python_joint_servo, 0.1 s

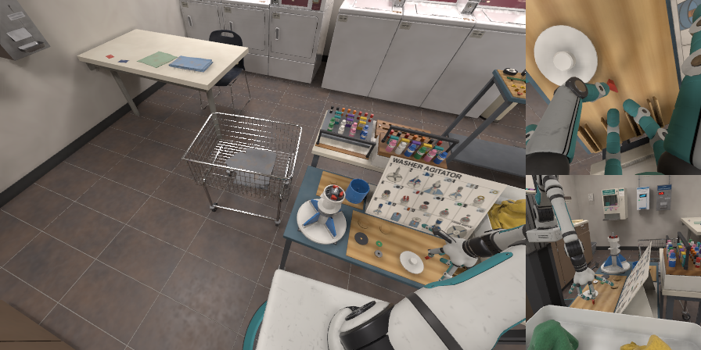R joints 48 52 96 17 30 19, 463 -395 784, 14 6 -99, 15 -99 -4, 28, tips 0 -22 147, 112 -37 129, 13 18 147, -13 18 147, -112 -37 129. Torso joints 705. Base. Camera 14 205 1645, 59 17 -79, 28 -96 0
arm.servo_j([0.842, 0.914, 1.672, 0.303, 0.525, 0.324])
arm.gripper.move(0.028)
arm.move_thumb(0.000, -0.022, 0.147)
arm.move_index(0.112, -0.037, 0.129)
arm.move_middle(0.013, 0.018, 0.147)
arm.move_ring(-0.013, 0.018, 0.147)
arm.move_little(-0.112, -0.037, 0.129)
torso.move(0.705)
base.move(0.000, 0.000, 0.000)

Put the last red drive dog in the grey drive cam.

arm.servo_j([0.842, 0.924, 1.661, 0.302, 0.536, 0.265])
arm.gripper.move(0.029)
arm.move_index(0.113, -0.037, 0.129)
arm.move_little(-0.113, -0.037, 0.129)
